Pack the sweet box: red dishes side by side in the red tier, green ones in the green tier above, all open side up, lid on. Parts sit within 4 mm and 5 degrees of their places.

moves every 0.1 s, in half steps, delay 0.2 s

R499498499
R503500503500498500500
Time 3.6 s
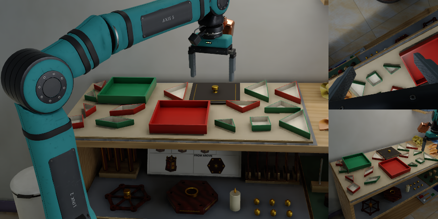C526 R529621552500600500410500543110

R508504512500496500500
R519512523500492500500
R533518535500486500492
R548524551500480500500
R562530568500474500489
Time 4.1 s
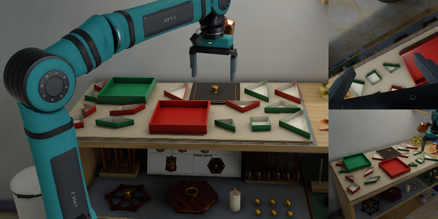C526 R531623555500600500408500540108

R572538581501470499500
R576542591501466499490
R576544593501466499500
R576542593500466500489
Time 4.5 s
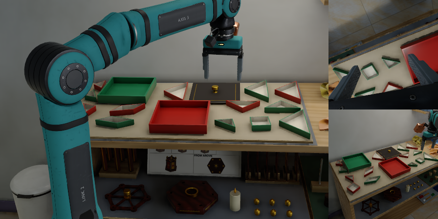C526 R542628566500600500404500526082

R576544593500466500500
R577544589500466500489
R579544591501464499500
R580544592501466499490
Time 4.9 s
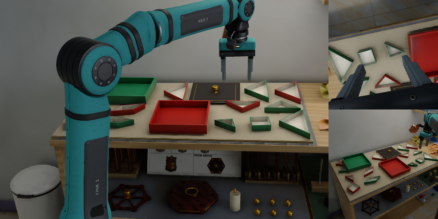C526 R554636581500600500400500507060

R581544594501466499500
R581544594500466500489
R580544592500464500500
R580544592501464499489
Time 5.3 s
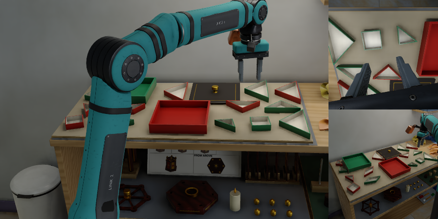C526 R568643597500600500401500487039

R579546591501466499500
R581546591501466499495
R581546591500466500500
R581546591500466500500
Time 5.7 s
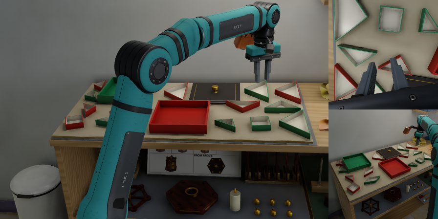C526 R582651612500600500405500468022

R581546591500468500500
R580548589501472499500
R577552584501478499500
R572558575501486499500
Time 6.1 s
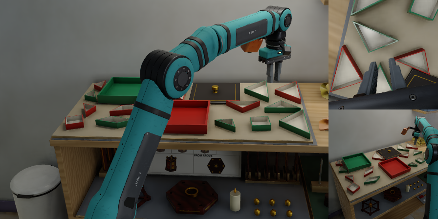C526 R597660629500600500414500449022

R563556565
R552550553
R537538540
R524526526
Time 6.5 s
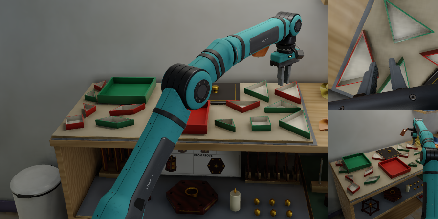C526 R608669640500600500417500444022

R512514516
R505506509
hold
hold
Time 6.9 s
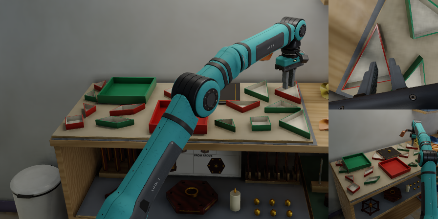C526 R612673644500600500417500444022

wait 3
R496494498
R494494497
hold
hold
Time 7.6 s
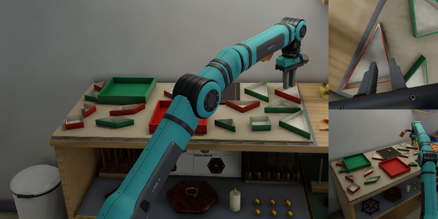C526 R612673644500600500417500444022

hold
R494504497500498500500
R490514495
R487530498500496500500
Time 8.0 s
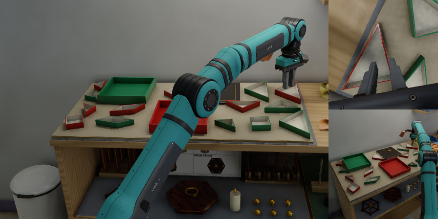C526 R612673644500600500418500443022

R486540499
R489542500
R492532500
R496516498
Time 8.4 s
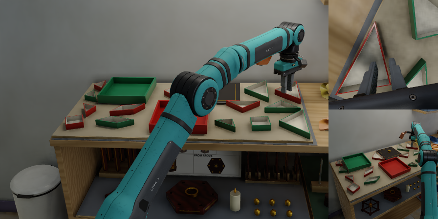C526 R610679644500600500419500442022

R496506498
hold
hold
hold
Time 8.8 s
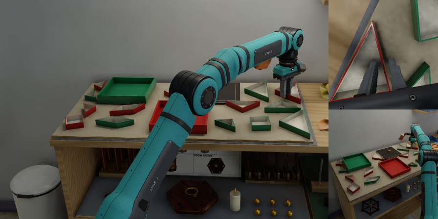C526 R610682644500600500419500442022

R497496500500500500478
hold
hold
hold
hold
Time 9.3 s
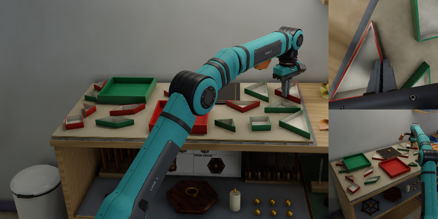C526 R610682644500600500419500442002

hold
R499486499
R497472497
R497450497
R496434496500502500500
R483424494500512500500
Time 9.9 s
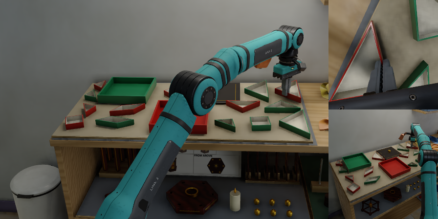C526 R610679644500600500419500442002

R471424492500524500500
R454442488500534500500
R445464485501540499500
R440484485501544499500
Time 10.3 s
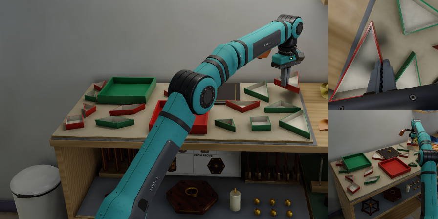C526 R605667642499600500411500454002

R437492488500546500500
R435494486500546500500
R435494486500546500500
R437494485500546500500
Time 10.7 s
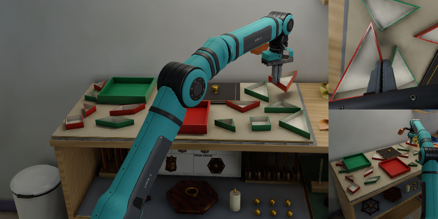C526 R595666640500600500402500478002

R437496488501546499500
R438496489501546499500
R440498488500546500500
R438496486500548500500
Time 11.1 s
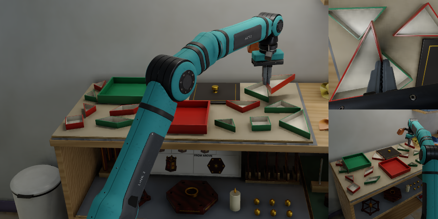C526 R586666639500600500400500501002

R437496485500548500500
R435494486500546500500
R435494486500546500500
R438496486500546500500
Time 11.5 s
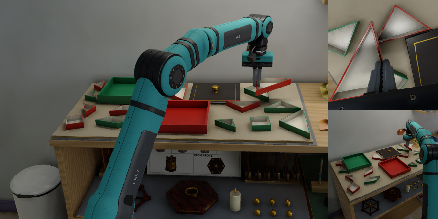C526 R577666637500600500404500528002

R438496486500546500500
R435496486500546500500
R435496486500546500500
R434496485499546499500
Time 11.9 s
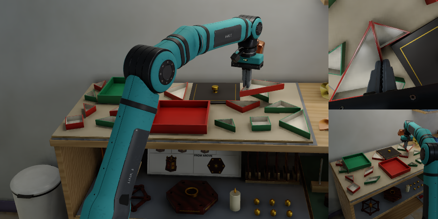C526 R567666635500600500415499552002

R437496485499548499500
R437496485500548500500
R437496488500546500500
R438496486500546500500
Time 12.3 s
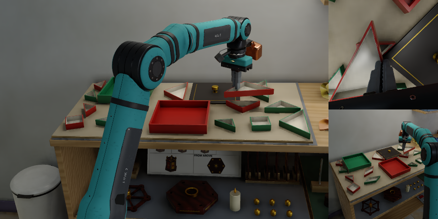C526 R555666632500600500435500576002

R438496486500546500500
R438496486500546500500
R438496486500546500500
R438498486500546500500
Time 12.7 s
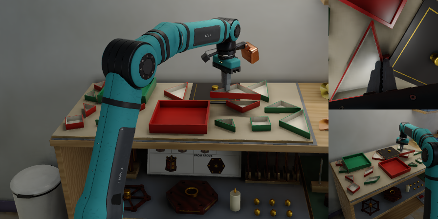C526 R547666630500600500454500589002

R437498488500546500500
R437498488500546500500
R438498486500548500500
R440498485500548500500
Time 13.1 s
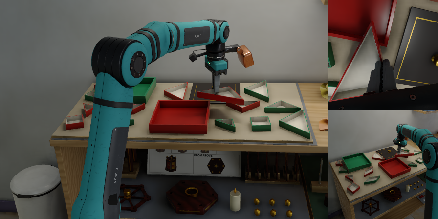C526 R537666629500600501479499598002

R438498486500546500500
R437496485500546500500
R437498485499546501500
R437498485499546501500
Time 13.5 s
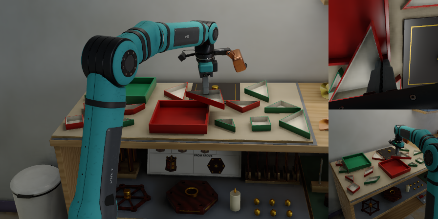C526 R527666626500600501506499600002

R440496488499546501500
R441496486500546500500
R440496488500546500500
R438496486500546500500
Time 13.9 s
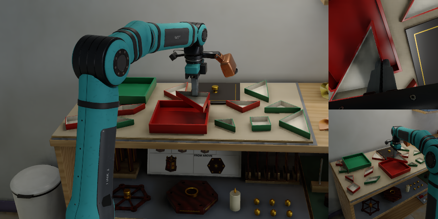C526 R516666624500600501535499594002

R438498486499546501500
R438496486499546501500
R440496485500546500500
R441496486500546500500
